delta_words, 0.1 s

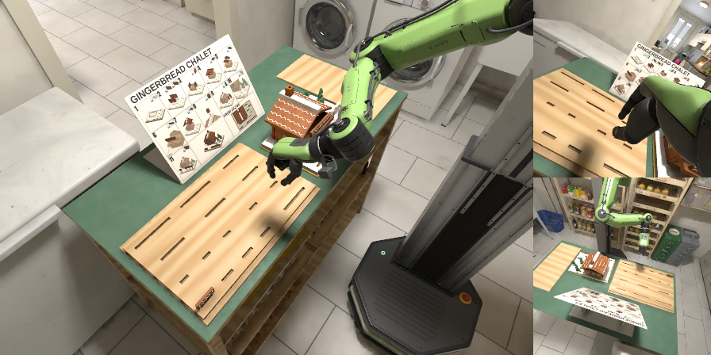R 24 631 502, -23 97 -3, -81 -17 56, 7, tips 15 31 124, 15 62 125, 6 44 74, -10 40 66. Base. Camera 836, -1 78 62, 100 1 0

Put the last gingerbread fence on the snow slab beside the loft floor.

R away 1 open 1t500500500i500500500m500500499r500500500 B562500500
